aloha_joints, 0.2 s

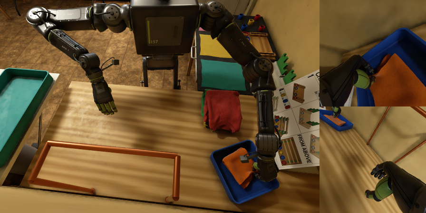R joints 53 92 -71 143 47 -44 53, 346 -258 153, 6 11 -99, 96 28 8, 50, tips 15 14 124, 21 79 125, 4 80 125, -13 80 121, -27 82 110. L joints 72 34 -86 44 60 -52 41, 659 387 31, -13 4 -99, -92 -38 11, 0, tips 10 -40 122, 17 -54 124, 7 -45 63, -10 -43 56, -22 -41 51. Torso joints 443. Base. Camera 759 -53 812, -52 3 -86, 5 100 0
[1.253, 0.599, -1.502, 0.759, 1.043, -0.913, 0.722, 0.00, 0.010, -0.040, 0.122, 0.017, -0.054, 0.124, 0.007, -0.045, 0.063, -0.010, -0.043, 0.056, -0.022, -0.041, 0.051, 0.924, 1.612, -1.243, 2.500, 0.817, -0.765, 0.919, 0.52, 0.015, 0.014, 0.124, 0.021, 0.079, 0.125, 0.004, 0.080, 0.125, -0.013, 0.080, 0.121, -0.027, 0.082, 0.110, 0.443, 0.000, 0.000, 0.000]

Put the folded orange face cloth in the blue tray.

[1.259, 0.597, -1.498, 0.754, 1.051, -0.922, 0.710, 0.00, 0.019, -0.066, 0.110, 0.022, -0.030, 0.111, 0.007, -0.045, 0.063, -0.010, -0.044, 0.056, -0.021, -0.041, 0.051, 0.924, 1.612, -1.243, 2.500, 0.818, -0.764, 0.919, 0.52, 0.015, 0.014, 0.124, 0.021, 0.079, 0.125, 0.004, 0.080, 0.125, -0.013, 0.080, 0.121, -0.027, 0.082, 0.109, 0.443, 0.000, 0.000, 0.000]
